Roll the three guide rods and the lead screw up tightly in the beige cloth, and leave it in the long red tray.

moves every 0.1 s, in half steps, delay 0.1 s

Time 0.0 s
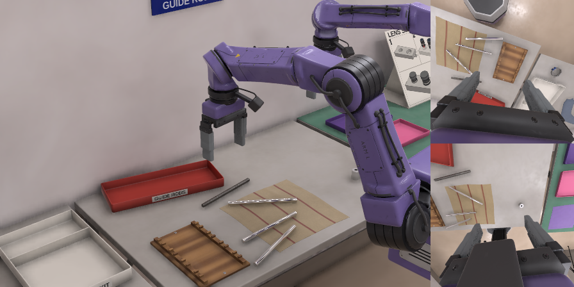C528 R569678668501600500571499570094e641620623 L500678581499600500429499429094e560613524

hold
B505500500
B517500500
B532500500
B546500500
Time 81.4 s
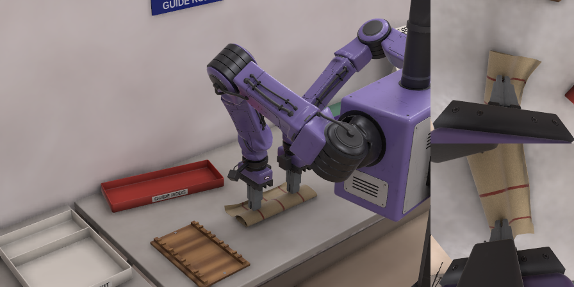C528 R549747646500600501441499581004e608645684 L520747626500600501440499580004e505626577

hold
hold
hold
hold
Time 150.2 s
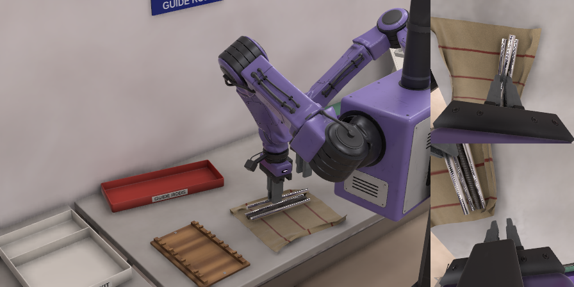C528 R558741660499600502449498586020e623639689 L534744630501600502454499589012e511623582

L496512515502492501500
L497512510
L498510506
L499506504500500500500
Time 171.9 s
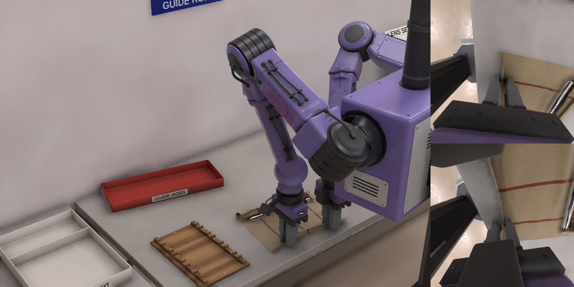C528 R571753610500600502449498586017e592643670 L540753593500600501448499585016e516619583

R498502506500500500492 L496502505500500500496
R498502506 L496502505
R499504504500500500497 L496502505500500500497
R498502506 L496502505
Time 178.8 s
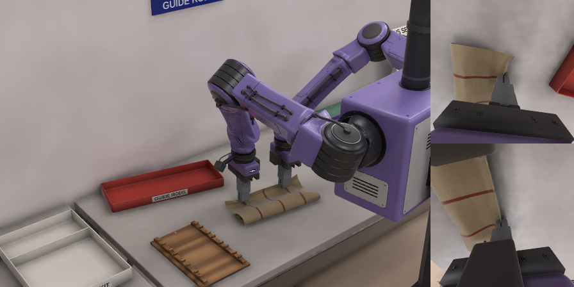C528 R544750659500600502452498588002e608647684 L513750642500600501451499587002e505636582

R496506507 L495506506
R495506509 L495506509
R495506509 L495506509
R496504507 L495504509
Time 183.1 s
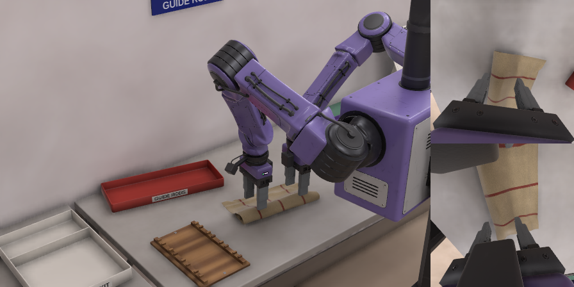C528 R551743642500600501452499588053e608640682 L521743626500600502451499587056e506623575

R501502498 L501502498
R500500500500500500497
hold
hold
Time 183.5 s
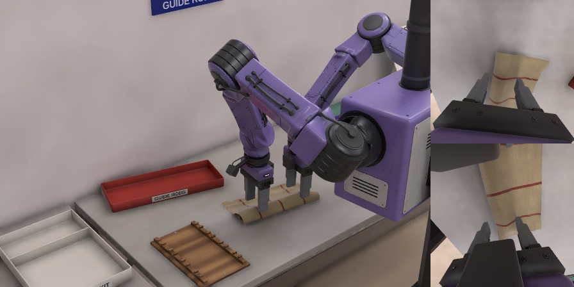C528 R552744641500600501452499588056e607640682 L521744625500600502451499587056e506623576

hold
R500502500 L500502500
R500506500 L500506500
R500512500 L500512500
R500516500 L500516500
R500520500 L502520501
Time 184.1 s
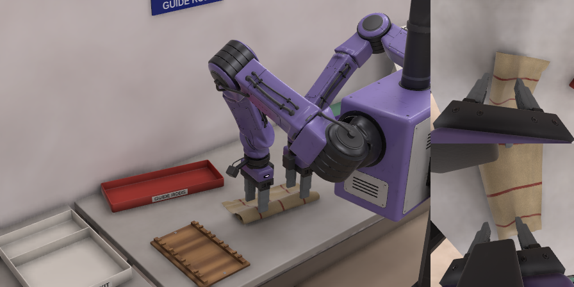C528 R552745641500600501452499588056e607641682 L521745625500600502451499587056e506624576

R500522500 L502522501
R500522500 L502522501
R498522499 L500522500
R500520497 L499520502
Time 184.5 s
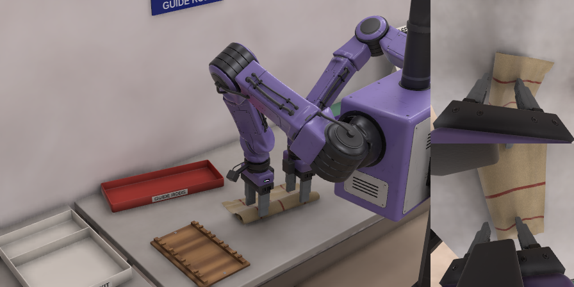C528 R552748641500600501452499588056e606643682 L522748625500600502451499587056e506626578

R501518498 L500518500
R500514500 L500516500
R500512500 L500512500
Re499512502
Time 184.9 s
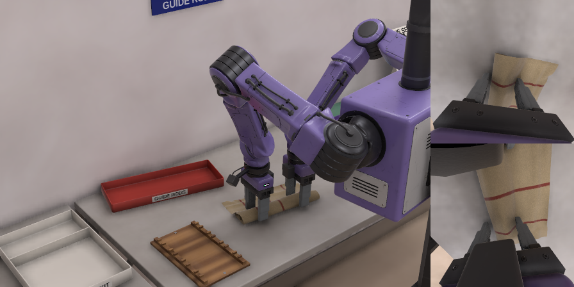C528 R552752641500600501452499588056e604645681 L521752625500600502451499587056e507628580

hold
hold
R502500501500500500496 L500500500500500500496
hold
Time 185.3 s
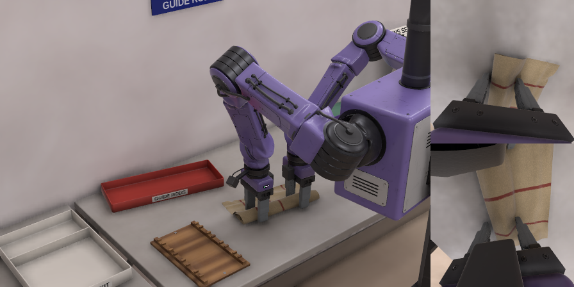C528 R552753641500600501452499588056e605646681 L521753626500600502451499587056e507628580

R500500500500500500496 L501500498500500500496
R500500500
hold
hold
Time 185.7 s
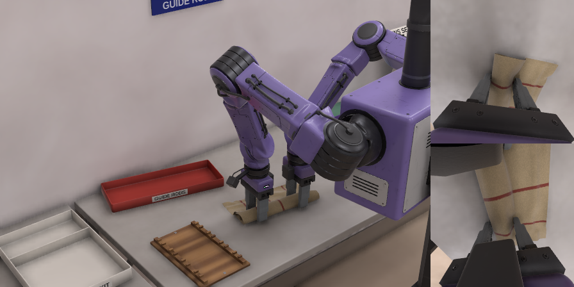C528 R552753641500600501452499588048e605646682 L521753625500600502451499587048e507628581

R500500500500500500496 L500500500500500500496
hold
hold
hold
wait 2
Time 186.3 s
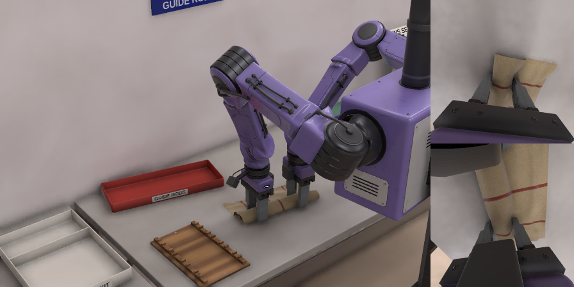C528 R552753641500600501452499588044e605646682 L521753625500600502451499587045e507628581

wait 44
R502500501500500500496 L501500498500500500496
hold
R502500501500500500497 L500500500500500500497
R500500500 L500500500
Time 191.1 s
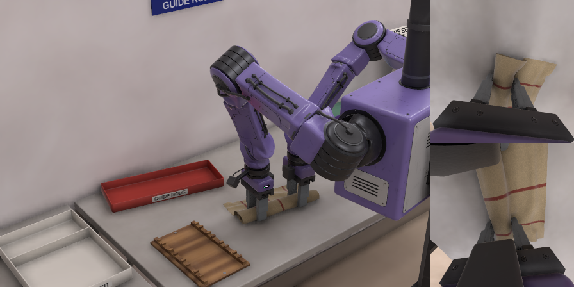C528 R552753641500600501452499588040e605646682 L522753625500600502451499587041e507628581

R500500500500500500496 L500500500500500500496
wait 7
R500496500 L500496500
R500494500 L501492498
R500488500 L501486498
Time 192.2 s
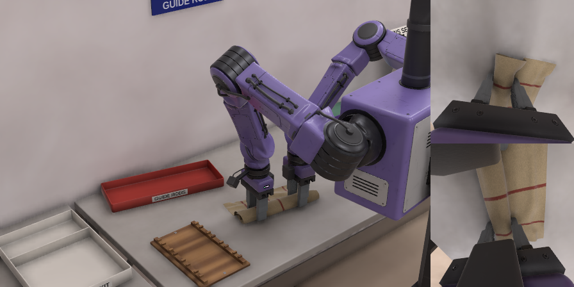C528 R552752641500600501452499588039e605646682 L522752625500600502451499587039e507628580

R500482500 L500482500
R500476500 L500476500
R501474498 L500474500e496488483
R501470498 L500470500e494486482
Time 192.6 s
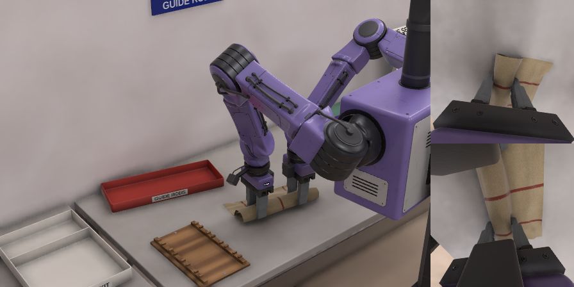C528 R552750641500600501452499588039e605644682 L521750625500600502451499587039e507626579

R500468500 L500468500
R499466502 L500466500
R499466502 L500466500
R499466502 L500466500
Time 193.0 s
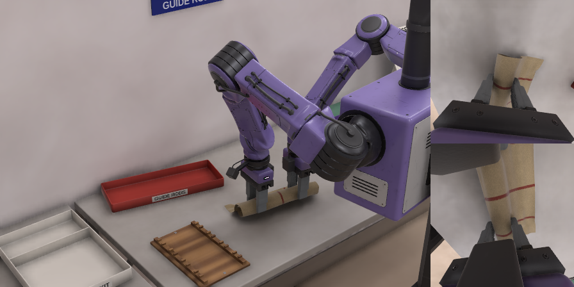C528 R552746641500600501452499588039e607641682 L521745625500600502451499587039e506624577

R499466502 L499464502
R499466502e510484501 L499466502
R499468502e512486502 L499466502
R500468503e510488501 L499470502
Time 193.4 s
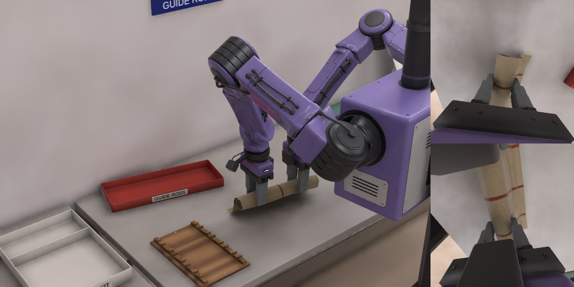C528 R551740642500600501452499588039e608638682 L521740626500600502451498587039e506620574

R500470503e510484501 L499472502
R500474503e507488501 L499476502
R499478504 L499478502
R499482504 L497482503
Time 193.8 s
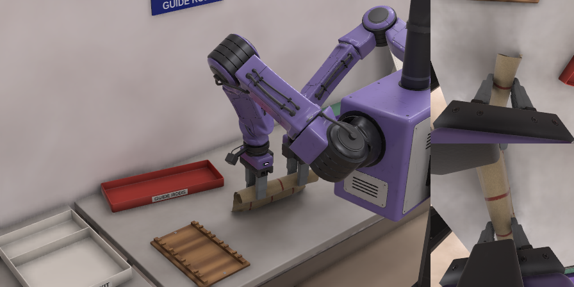C528 R551735642500600501452499588039e611635683 L521735626501600502451499587039e506618571

R499486502 L499484502
hold
R500494500
hold
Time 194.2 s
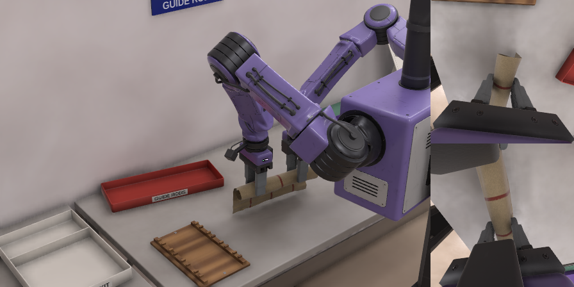C528 R551733643500600501452499588039e611634683 L520733627500600502451499587039e506617570

hold
hold
hold
hold
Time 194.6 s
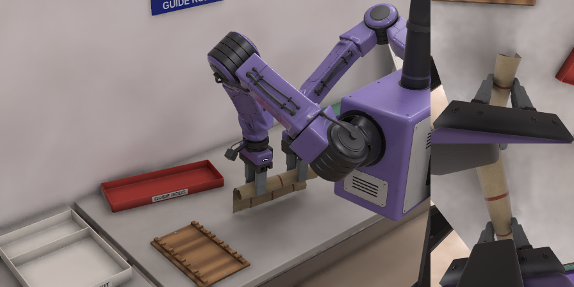C528 R551733643500600501452499588039e611634683 L520733627500600502451499587039e506617570

hold
hold
hold
hold
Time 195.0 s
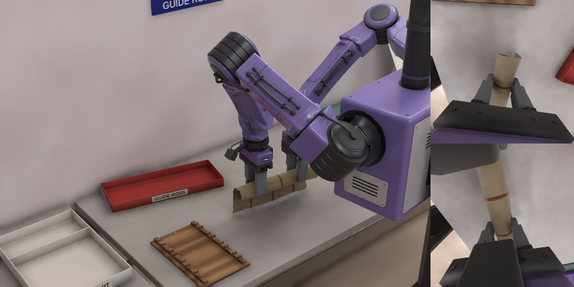C528 R551733643500600501452499588039e611634683 L520733627500600502451499587039e506617570

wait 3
R500500500 L499500502
R497502503 L499502504
R496504507 L496504507
R494506510 L494506510
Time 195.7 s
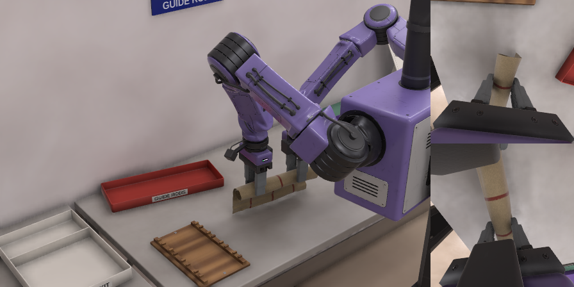C528 R551733643500600501452499588039e611634683 L520733627500600502451499587039e506617571

R493508512 L493508512
R493512515 L493512515
R491514516 L493514515
R493516518 L491516516
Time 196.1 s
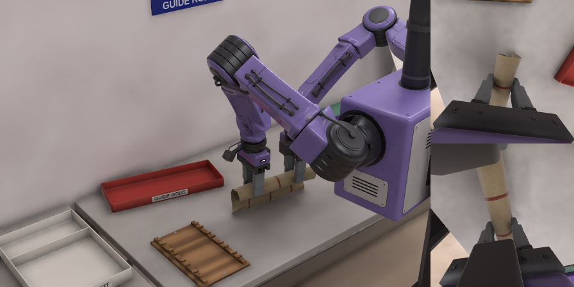C528 R549736646500600501452499588039e610636683 L519736630500600502451499587039e506620573

R490516518 L489516517
R489518519 L489518517
R490520521 L487520518
R490522521e497522503 L489522519
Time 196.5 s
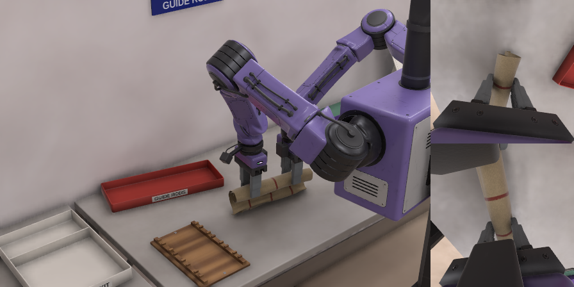C528 R547739649500600501452499588039e610639683 L517739633501600502451499587039e505624575

R490522521e499522504 L490522521
R489522522e497522503 L490522521
R489526522502500501496e496520502 L490520521500500500496
R486528522e494522500 L490526521
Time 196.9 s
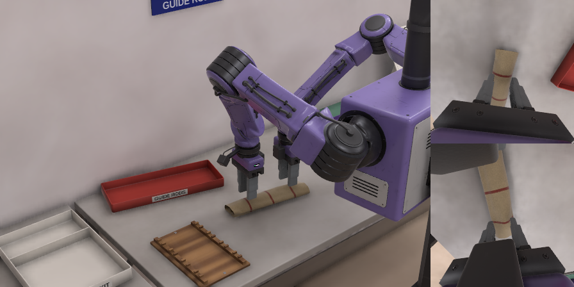C528 R545743653500600501452499588031e609643684 L515743636500600501451499587032e505628578

R488526521500500500496 L489526522500500500496
R488524521 L488524524
R490520521500500500496 L488522524502500501496
R490520521 L489518522
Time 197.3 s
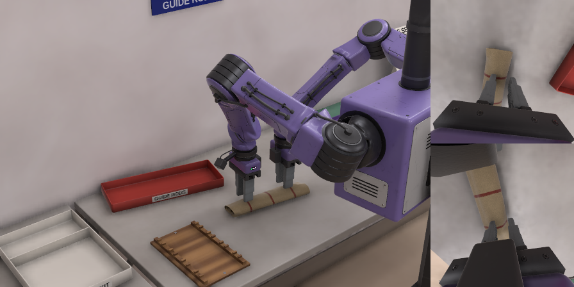C528 R543747656500600501452499588023e608646684 L513747640501600501451499587024e505633581

R489520522 L489520519
R488518521 L488518521
R489514519 L489516519
R490516518 L490514518
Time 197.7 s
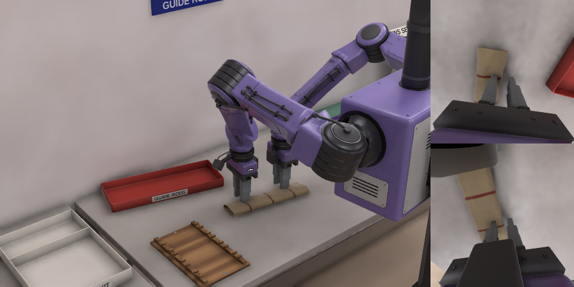C528 R541750660500600501452499588023e607648683 L511750644500600502451499587024e505637583

R490516518500500500503 L490518518500500500503
R492518519501500498503 L489520517
R490520518501500498503 L490520515500500500496
R493520515501500498503 L490522512
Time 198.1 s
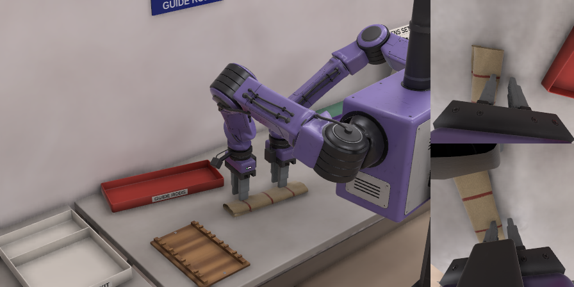C528 R540750662500600501452499588023e607649683 L510750646500600501451499587027e506639584

R496518507500500500503
R499516502500500500496
hold
hold
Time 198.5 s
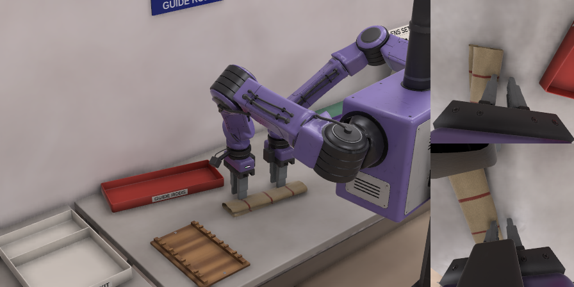C528 R540751663499600501452499588022e607650683 L510750647500600501451499587024e506640584

L495520503502500501503
hold
L497522500500500500496
R496500505 L496504505500500500500
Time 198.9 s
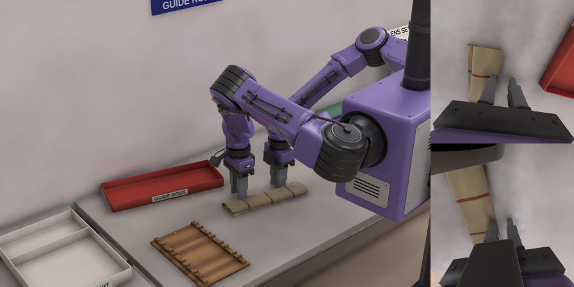C528 R540752663500600501452499588022e607651683 L509750648501600501451500587027e506640584

R497498503500500500500
hold
hold
hold
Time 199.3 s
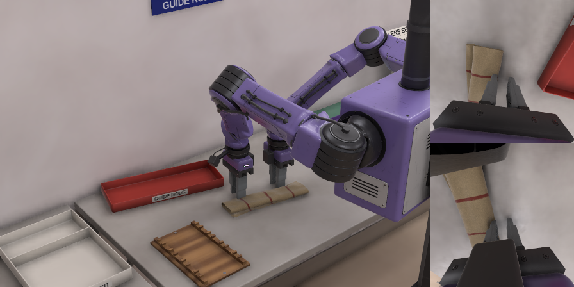C528 R539752663500600501452499588022e607651683 L509750648501600500451500587023e506641584

R499494502 L498498499502500501500
R499486504 L499492502504500501503
R499476502 L497484500
R501470498 L498478499503500500496
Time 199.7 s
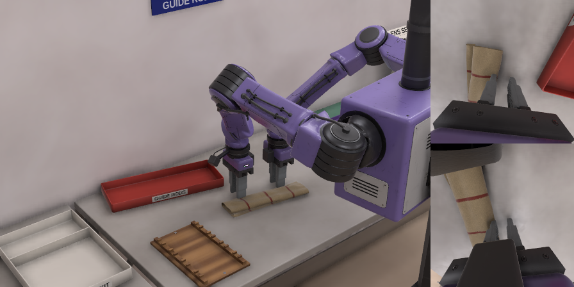C528 R539750664500600501452499588022e607649683 L509749648500600502451499587026e506639584

R502474494 L501478493
R505480491 L503482490
R507484485 L507488485
R511484481 L508490481
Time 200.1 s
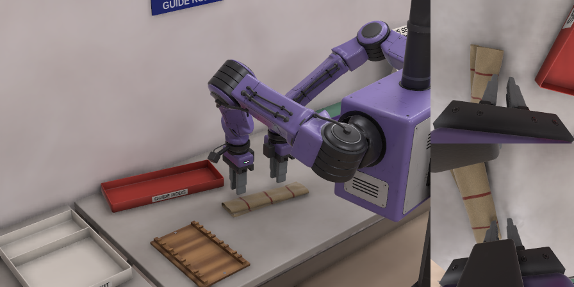C528 R540746663500600501452499588022e608647684 L509746647500600502451498587022e505637583

R516484474500502500500 L512488476
R520486470e510486503 L515488470500502500500
R522486464 L518490466
R524490460498502499503 L519492461499502502503
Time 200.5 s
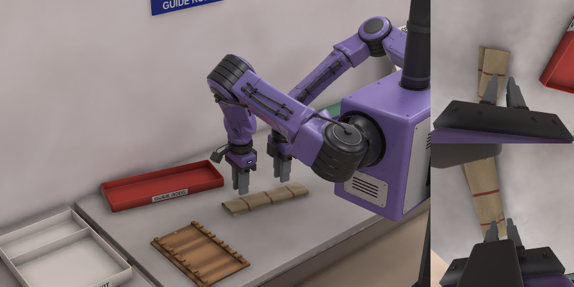C528 R542744658499600501453499588022e609644684 L511744643500600502452498588022e505633581

R525492455 L521496460
R525496455 L522500458500502500497
R527502455500502500496 L524504460
R529508454e495494496 L522508458500502500500
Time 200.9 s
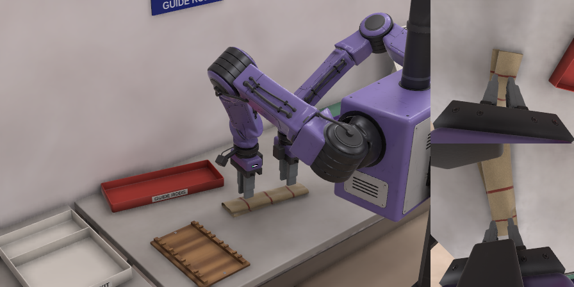C528 R546742651500600501453499588025e609641683 L515743636500600502453498588021e505628578

R527510455500502500500e493500496 L522512461e500490494
R523514457 L520518464e500496497
R520520464500502500500 L516524472500502500500e499504502
R517526470 L512528476e504506508
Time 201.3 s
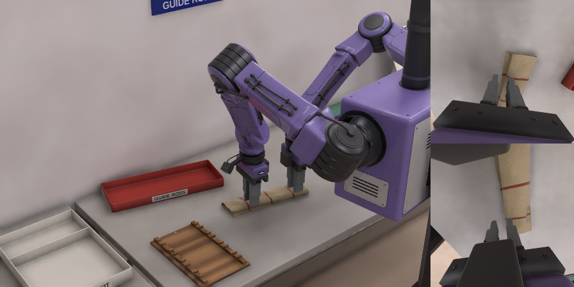C528 R551745643500600501454499589021e607640682 L519746629500600502453498588021e506626577

R512528479 L509528484
R509528486500502500503 L505528491
R505526494 L501524496
R500522500 L500520500500502500500
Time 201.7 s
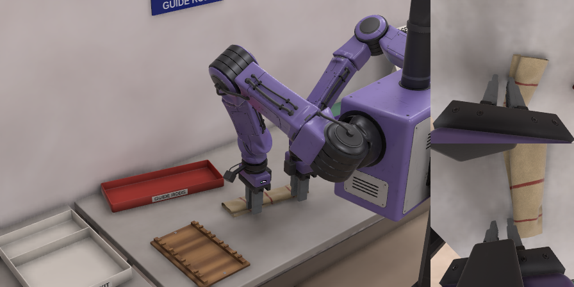C528 R553749640500600501455499589024e606642681 L520750627500600502454498589021e506627579

R497514503500500500496 L499510502
R496506505 L497504503500500500500
R495500509500498500500 L497500503
R494500510 L498500506
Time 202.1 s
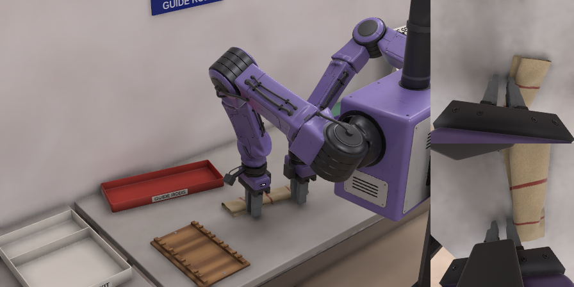C528 R552751641500600501455499589020e605644681 L519752627500600502454498589021e506629580

R491498514 L496500507500498500500
R491500514500498500500 L495500509
R490498515 L495498509500498500500
R490498518500496500500 L495498509500498500500
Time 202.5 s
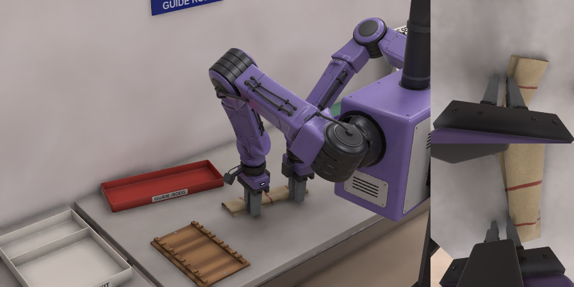C528 R551751643500600501454499589020e605644681 L519752629500600502453498588021e506629580

R489498519 L495498509500496500500
R490498518 L495498509
R491498516500498500500 L495498509
R493498515 L495498509500498500500
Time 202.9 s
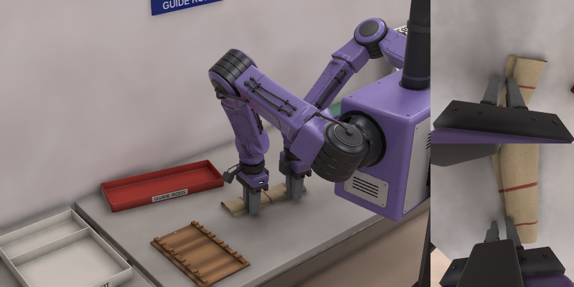C528 R549751646500600501453499588020e606644682 L518752630500600502452498588021e506630580

R493500512500498500500 L496500507
R495500509 L498500506
R497500503 L500498503
R501498498 L501496498
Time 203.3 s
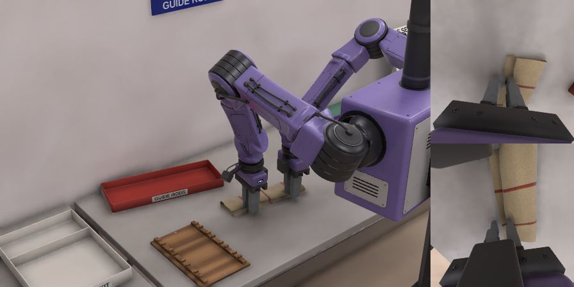C528 R549751647500600501452499588020e606644682 L518751631500600502451498587021e506630580

Re505506504
R501498498
hold
hold
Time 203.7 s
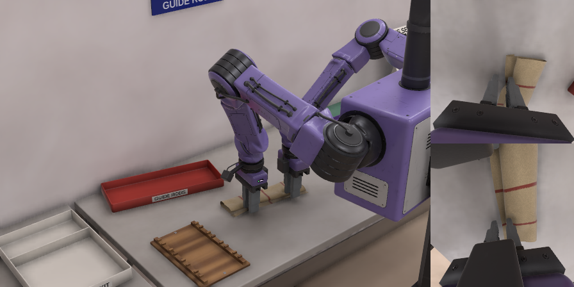C528 R549750647500600501452499588020e606645682 L518751631500600502451498587021e506630580

hold
R499504502 L499500502
R496508505 L499502502
R495508509 L497502503
R494506510 L497502503
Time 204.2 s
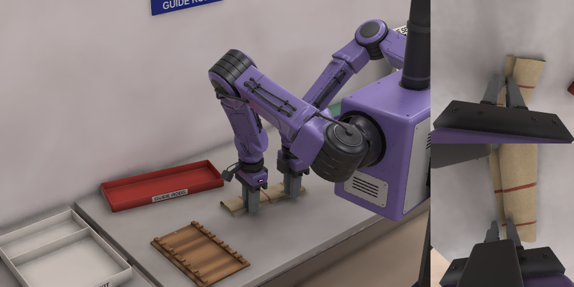C528 R548751648500600501452499588020e606646682 L518751631500600502451498587021e506630580

R494504510 L496500505
R495502509 L496500507
R495502509 L495500509
R495500509 L494500510
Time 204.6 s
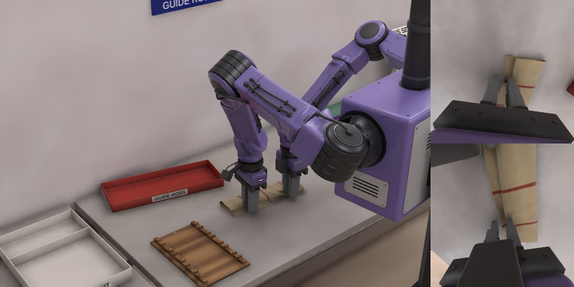C528 R548751649500600501452499588020e606646683 L517751632500600502451498587021e506630580

R494500510 L493500512
R493500512 L493502515
R491500514 L493502515
R491500514 L491502514
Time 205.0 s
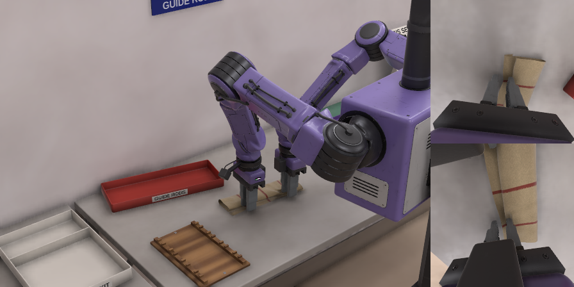C528 R547751651500600501452499588020e606646683 L516751634500600502451498587020e505631580

R492500509 L492500509
R495498506 L494500508
R499494502 L497496503
R503490497 L501492498
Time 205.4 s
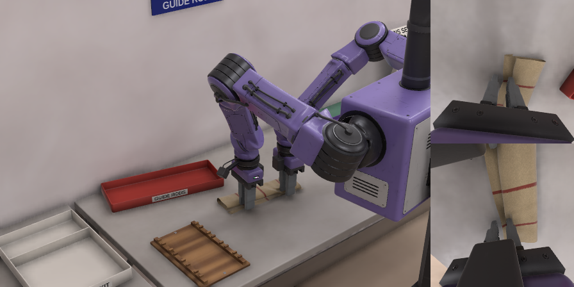C528 R546751652500600501452499588020e606646683 L515751635500600502451498587021e505632581

R508488491 L505488491
R513488482 L509490486
R515492476 L510494482
R513498475 L511498483
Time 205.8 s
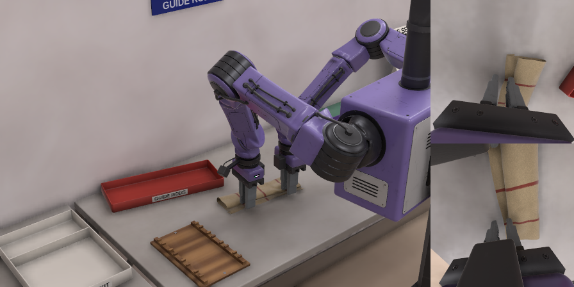C528 R547749650500600501452499588020e607645683 L516749634500600502451498587021e505631580

hold
R504502493 L504500495
hold
hold
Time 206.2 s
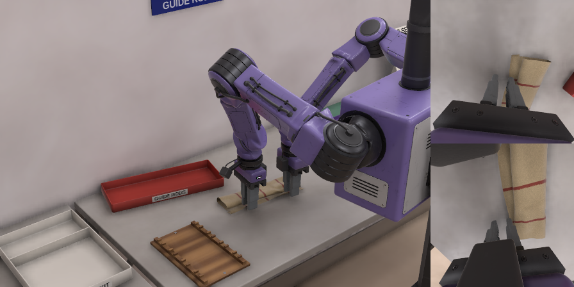C528 R548749648500600501452499588020e606644682 L517749632500600502451498587021e506629580

R500504503500500500503 L492500501500496500503
R499510507 L485502503500494500497
R497514510500500500495 L482504506500494500500
R494514510 L487508510
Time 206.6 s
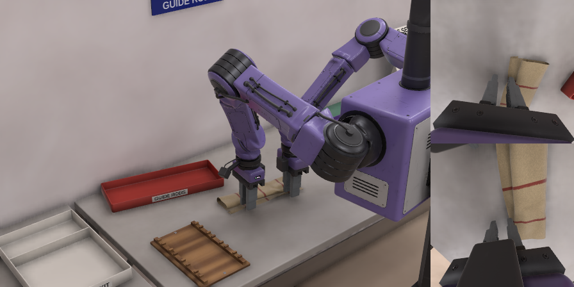C528 R548751649500600501452499588018e606645682 L515750632500600502449498586018e505630579

R494510510e500516503 L493510512500498500500
R495506509 L494510510
R495502512 L498508506
R495500512 L497508503
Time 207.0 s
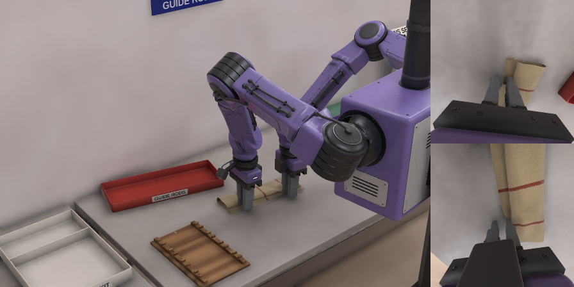C528 R547752650500600501452499588018e606646683 L514751634500600502448498586018e505631580

R494502510 L499506502
R495502509 L500506500
R496504505 L500506500
R497506503 L501506498
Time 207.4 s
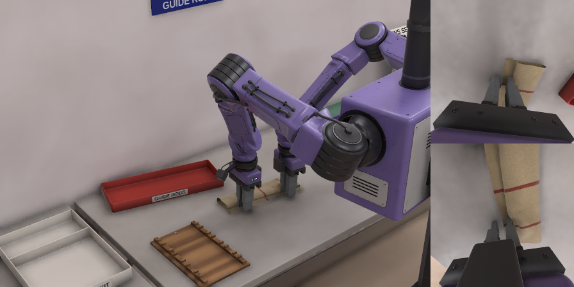C528 R546752652500600501452499588018e607647683 L513752634500600502448498586018e505633581

hold
R500504500500500500496 L500502500500500500497
R499502502
R497502503500500500497 L497500503500500500497
